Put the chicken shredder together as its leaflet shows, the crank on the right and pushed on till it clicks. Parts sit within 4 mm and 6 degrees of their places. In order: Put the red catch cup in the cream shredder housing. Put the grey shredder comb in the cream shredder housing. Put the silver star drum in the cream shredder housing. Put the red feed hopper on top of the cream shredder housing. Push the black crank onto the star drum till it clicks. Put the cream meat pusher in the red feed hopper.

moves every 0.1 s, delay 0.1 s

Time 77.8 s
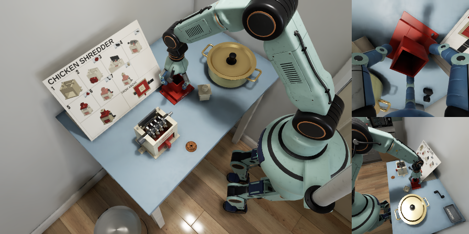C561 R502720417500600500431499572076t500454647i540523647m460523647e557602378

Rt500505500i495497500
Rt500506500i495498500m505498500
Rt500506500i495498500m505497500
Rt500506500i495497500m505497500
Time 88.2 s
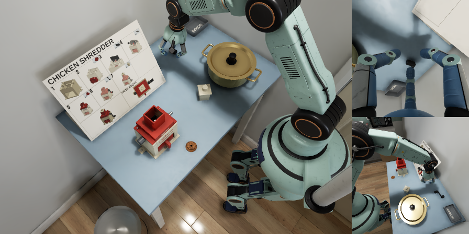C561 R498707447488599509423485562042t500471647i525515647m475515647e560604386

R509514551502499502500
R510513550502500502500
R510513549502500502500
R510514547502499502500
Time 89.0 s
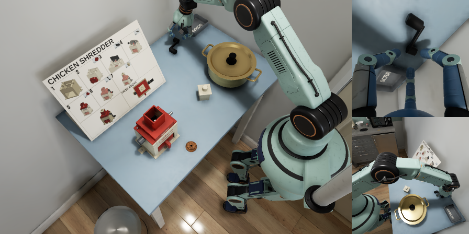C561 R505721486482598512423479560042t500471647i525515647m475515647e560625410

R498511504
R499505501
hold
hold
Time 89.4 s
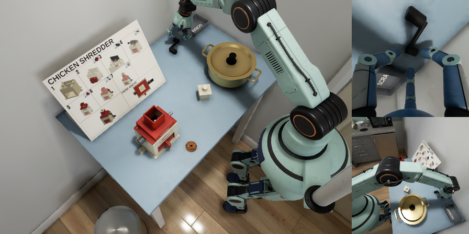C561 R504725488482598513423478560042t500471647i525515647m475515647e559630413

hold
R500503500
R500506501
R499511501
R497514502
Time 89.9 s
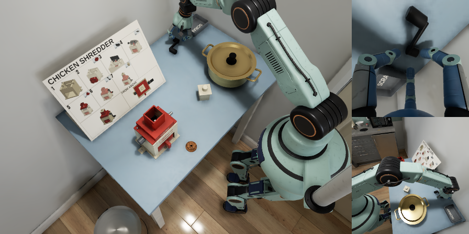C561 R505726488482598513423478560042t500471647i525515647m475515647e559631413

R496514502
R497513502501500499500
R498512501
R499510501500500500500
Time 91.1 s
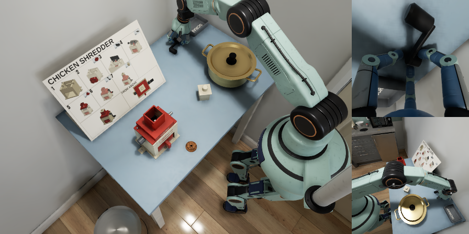C561 R503734490483598513423479560033t500476647i522512647m479512647e557637415

Rt500505500i495498500m504498500
Rt500504500i495497500m504498500
Rt500504500i499500500m501500500
Rt500504500i500500499m500500499
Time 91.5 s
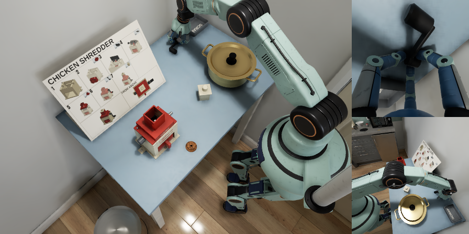C561 R503735490483598513423478560023t500482646i518510647m482510647e557637415

Rt500504500m500500499
Rt500504500
Rt500503499i494497498m505497498
Rt500510494i484491492m515491492
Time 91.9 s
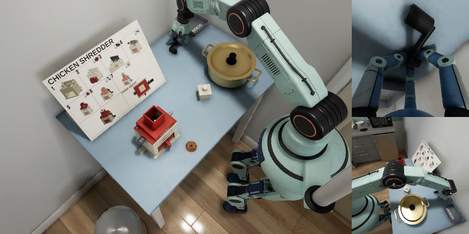C561 R503735490483598513423478560022t500486647i518510646m481511646e557637415

Rt500516490i475486485m524486486
Rt500518489i474485483m526486484
Ri475486484m525488485
Ri475487484
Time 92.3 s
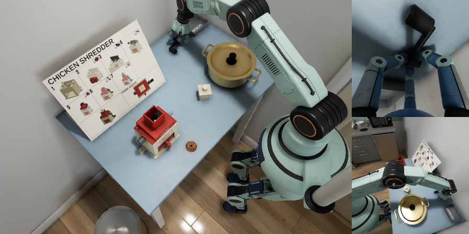C561 R503735490483598513423478560016t500488645i516508646m484508645e557637415

hold
hold
R500499500
R500497500
R499492500
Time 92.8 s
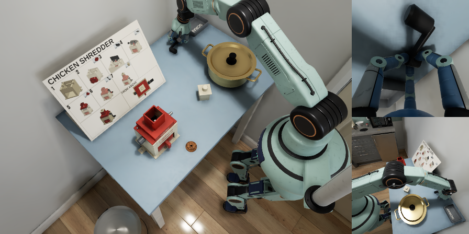C561 R503735490483598513423478560016t500489645i516508646m484508645e557637415

R499486500
R500481500
R502479501
R502483501
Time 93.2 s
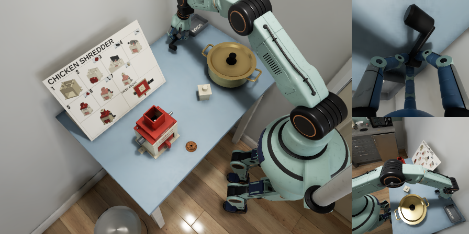C561 R503728490483598514423478559016t500489645i516508646m484508645e558634414

R501489500
R500495500
Ri474488484m525489485
hold
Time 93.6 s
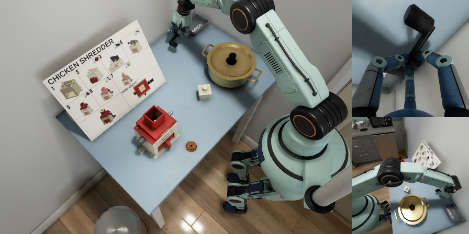C561 R503724490483598513423478560016t500489645i516508646m484508645e559632414

hold
R500499493500497500500
R501497483500494500500
R501493471500489501500
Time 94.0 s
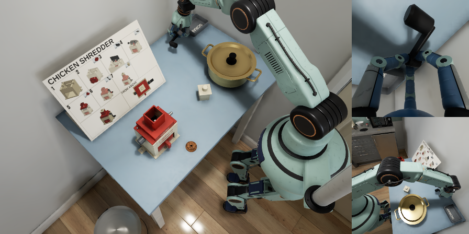C561 R503724488482598513421478557016t500489645i516508646m484509645e559631413

R502491460500485501500
R503490453500482500500
R503491452500481500500
R501492452499481500500
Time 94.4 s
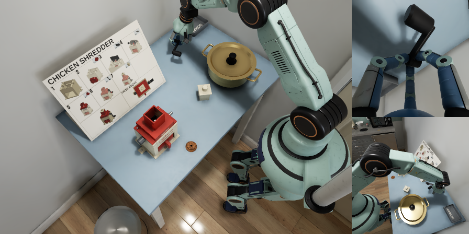C561 R504720470479597509410477537016t500489645i516508646m484509645e561617404

R500492452499481500500
R501492452499481501500t500516491i473489483m525490485
R501492452499481501500
R501491452499481500500
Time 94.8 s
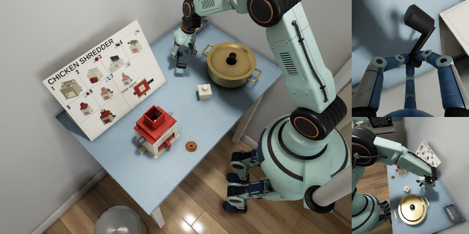C561 R504716448476597503404476509015t500489645i516509646m484509645e563606393

R500491453499481500500
R499490452498481500500
R499490452498481500500
R500490453499481500500
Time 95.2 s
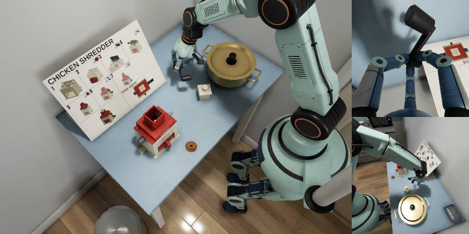C561 R504712427476597495405475482015t500490645i516509646m484509645e566598382

R502490453499481500500
R502489454499481500500
R502489454499481500500
R502490453498482500500
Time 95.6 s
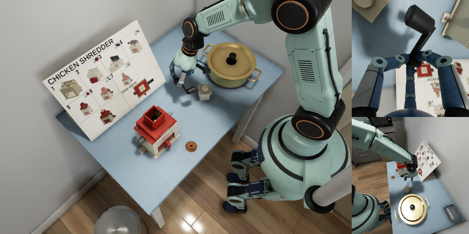C561 R505707406478597488414475455015t500490644i516509646m484509645e570592372

R503491451498482500500
R501496455499484500500
R497502462499486500500
R494510473499491500500t500514491i473489482m526490484
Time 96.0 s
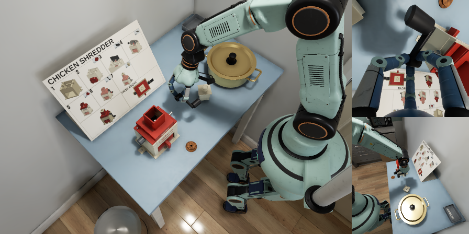C561 R505705385481597482429474435015t500490644i516509646m484509645e574588364

R493516483499496500500
R493514492
R495510496
R498505498
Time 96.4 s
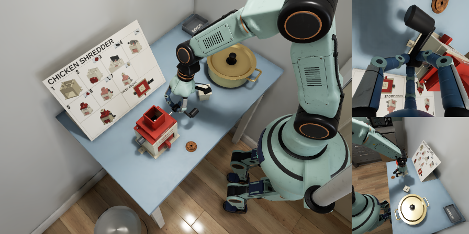C561 R503710379483597480433474431015t500490644i516509646m484509645e570590363

hold
hold
hold
R500500500499500501500
R500501500t500513493i472489482
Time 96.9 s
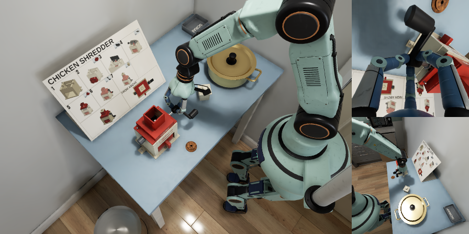C561 R502712378483596480433474431015t500490644i516509646m484509645e569590363

R500502500498500501500
R499502499497500502500
R499501499497500502500
R499500498
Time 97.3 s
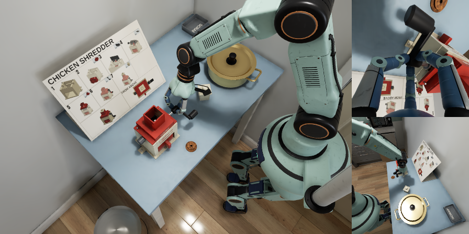C561 R502712378480595477433470432015t500490644i515509646m484509645e568591364

R498500497
R497501497
R496501496
R496500496
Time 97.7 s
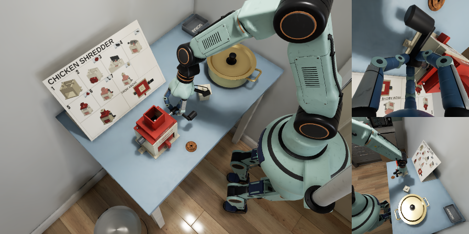C561 R501712377480595476434469432015t500490644i515509646m484509645e568591364

R496500496
R501500501
hold
Ri471489481m527490484
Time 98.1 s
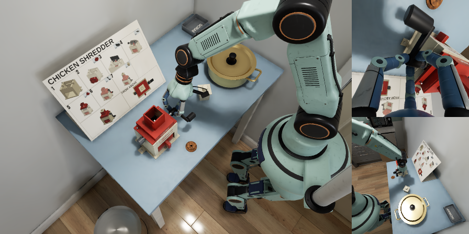C561 R500712376480595476434468432015t500489645i515508645m484509645e568591364

hold
hold
hold
hold
R500500501
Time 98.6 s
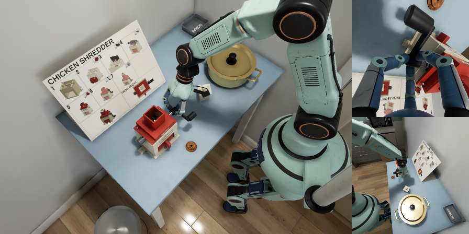C561 R501712376480595476434468432015t500489645i515508645m484509645e568591364

R500499501500500499500
R500498500502500498500
R498498498503500497500
R497499497
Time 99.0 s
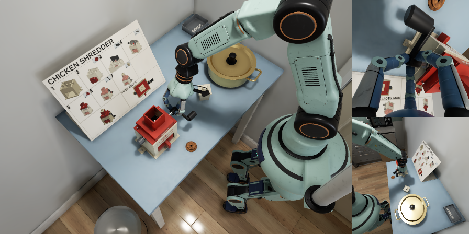C561 R500712376481596478433471432015t500489645i515508645m484509645e568591364

R497500496
R497500496
R496500496
R496500496
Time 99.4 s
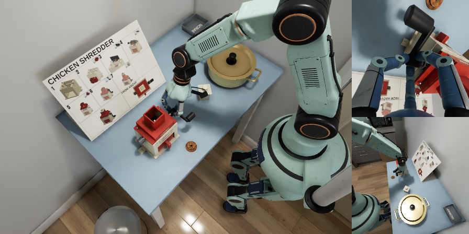C561 R499712375483596478433472431015t500489645i515508645m484509645e567591363

R496500495
R496499496
R497499496
R501500500
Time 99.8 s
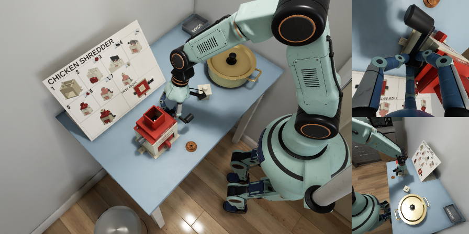C561 R498712373483596478433473431015t500489645i515508645m484508645e566591362

hold
Rt500513493i471490481m528491484
R500500500
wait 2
R500500501
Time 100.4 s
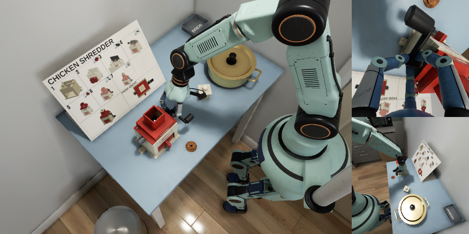C561 R498712373483596478433472431015t500489645i515509645m484509645e567591362

R501500502
R502500502
R503500503
R503500504t500512494i472490482m528491483
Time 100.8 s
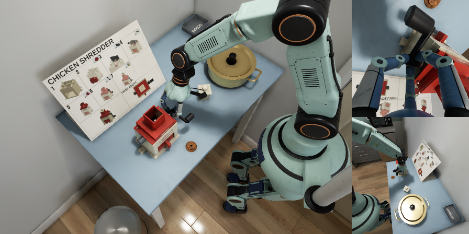C561 R498712374483596478433472431015t500490645i515509645m484509645e567591363

R500500500i472490482
Rt500510494
Ri471489481
Ri471489480m528490482
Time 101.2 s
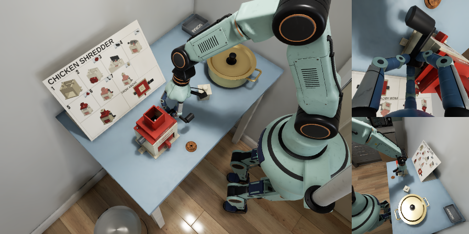C561 R499712374483596478433472431015t500491644i515510646m484510646e567591363

Ri471489481
Rm528490483
Rt500508495i477490486m522490487
Rt500503498i490497495m509497496
Rt500499500i501500500m499501500
Rt500497500i502502500m498502500
Rt500496500i504503500m496503500
R499501500t500485501i508505500m492505500
Ri509505500m491505500
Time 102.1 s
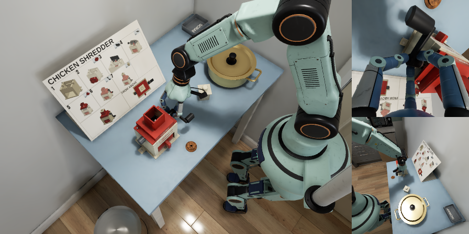C561 R499712374483596478433472431021t500487645i518511646m481511646e567591363

Ri504501501m495502501
R500499500t500496501m500499501
R501496501
R502492501
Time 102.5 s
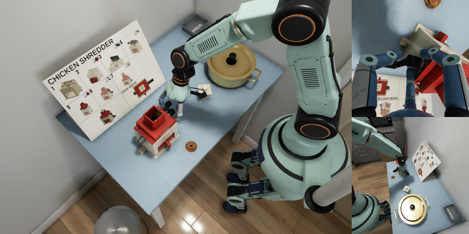C561 R498712374483596478433472431040t500474646i525514647m474515647e567591363

R503485503
R505479506t500497500i502501500m498501500
R512481513502499498500
R521487521504498497500t500497500
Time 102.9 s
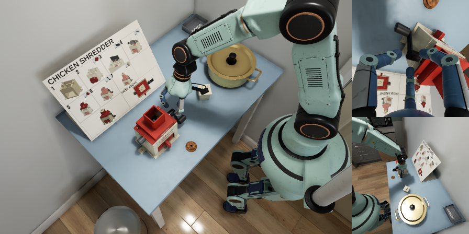C561 R500705376482596478433472431039t500473646i524514647m476514647e571589362

R529495529505498496500
R535501534507497494500
R537503537508496494500
R537503538508496494500
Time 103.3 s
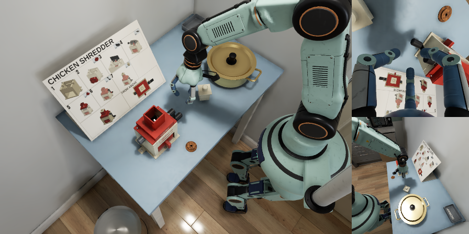C561 R512702388489598485434482427044t500470647i526514647m474515647e577586362

R537503536509497494500
R534504532508497494500
R525510524506498495500
R516517517504499497500
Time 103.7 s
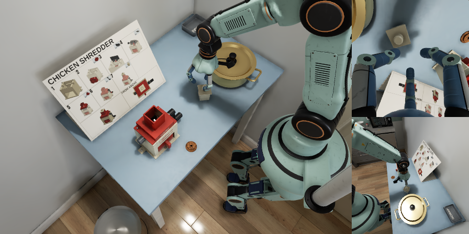C561 R527703402496600495436494423044t500470647i526515647m474515647e581585363

R507516509
R501512503502499499500
R499507500
hold
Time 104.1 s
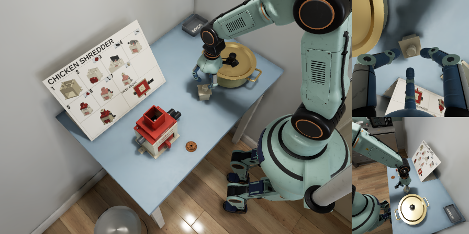C561 R533710408500600500438500422044t500470647i526515647m474515647e579587366

hold
hold
hold
R500502499
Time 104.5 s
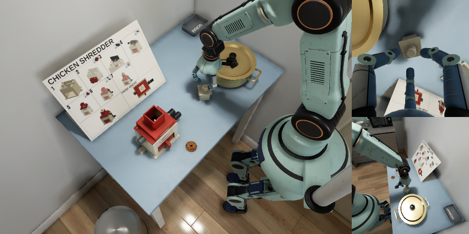C561 R532711408500600500438500422044t500470647i526515647m474515647e578587366

R500506498
R499510498
R498514499
R498515500
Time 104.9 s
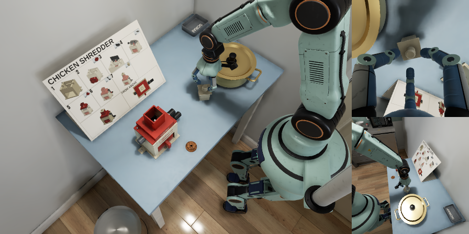C561 R532712408500600500438500422044t500470647i526515647m474515647e577588367

R498514501
R499512500
R500509499
R500506499
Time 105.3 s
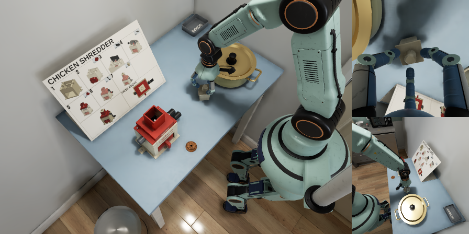C561 R531719408500600500438500422044t500470647i526515647m474515647e573590370

R499504500
hold
hold
Rt500505500i495497500m505497500
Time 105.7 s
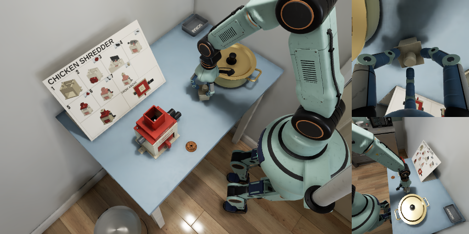C561 R531721408500600500438500422044t500470647i526515647m474515647e572591371

hold
Rt500505500i495497500m505497500
R500500500499500500500t500505500i495497500m505497500
Rt500505500i495497500m505497500
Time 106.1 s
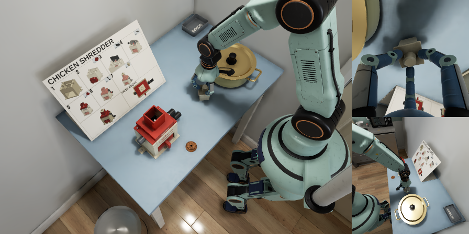C561 R531721408500600500438500422033t500475646i521512647m479512647e572591371

Rt500505500i495497500m505497500
Rt500505500i494497499m505497499
Rt500505500i494497500m505497500
Rt500500499i499500500m505497500
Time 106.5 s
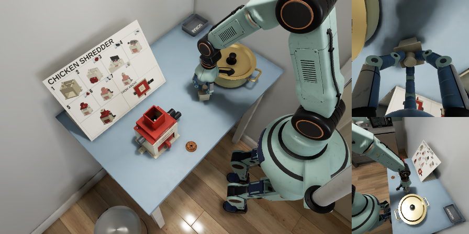C561 R531721408500600500438500422022t500481647i516509647m484509647e572591371

Rt500507497i491495495m509495496
Rt500514493i482489488m517490489
Rt500515493i481489488m517491488
Ri483490490m516492490
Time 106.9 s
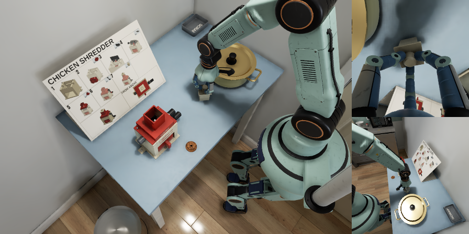C561 R531721408500600500438500422018t500481646i515508646m486507646e572591371

R500498500t500513494
R500496499
R500491499
R500486500
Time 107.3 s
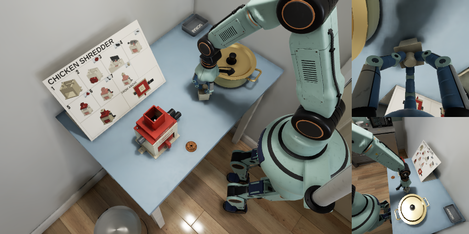C561 R531720407500600500438500422018t500482646i514508646m486508646e572590371

R500482500
R500480501
R500483501
R500489500
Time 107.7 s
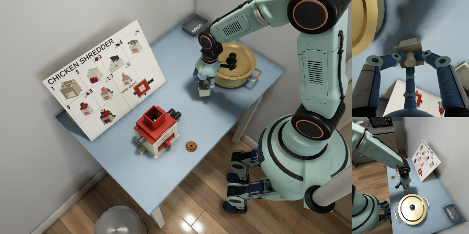C561 R531712408500600500438500421018t500482646i514508646m486508646e576588367

hold
R500499500
Ri484489490
hold
R499499500
